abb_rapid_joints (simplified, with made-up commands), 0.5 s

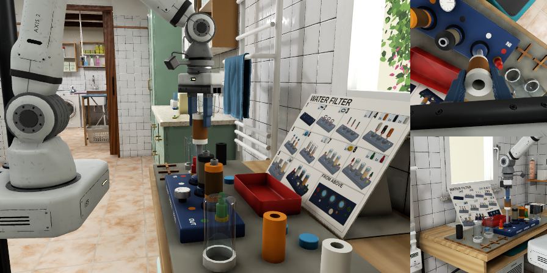R joints -5 4 123 0 53 -41, 443 31 204, 0 0 -100, -71 70 0, 37. Torso joints 455. Base. Camera 421 -761 309, 4 98 -18, 100 -4 0
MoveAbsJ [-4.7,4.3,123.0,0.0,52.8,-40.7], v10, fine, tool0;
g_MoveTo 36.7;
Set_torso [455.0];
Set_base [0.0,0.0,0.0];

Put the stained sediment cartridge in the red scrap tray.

MoveAbsJ [-4.6,4.0,122.6,0.0,53.6,-40.7], v10, fine, tool0;
g_MoveTo 26.6;
